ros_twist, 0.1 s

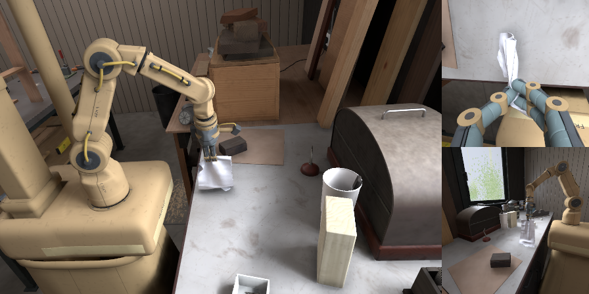R 336 113 183, 0 20 -98, 0 -98 -20, 0, tips 0 -6 123, 10 3 124, -10 4 124. Camera 436 -550 644, -9 84 -54, 99 5 -9

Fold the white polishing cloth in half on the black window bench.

twist: {linear: {x: -0.001, y: -0.150, z: -0.082}, angular: {x: 0.42, y: 0.04, z: -0.02}}
gripper: {position: 0.000}
thumb: {thumb_x: 0.000, thumb_y: 0.000, thumb_z: 0.000}
index: {index_x: 0.000, index_y: 0.000, index_z: 0.000}
middle: {middle_x: 0.000, middle_y: 0.000, middle_z: 0.000}
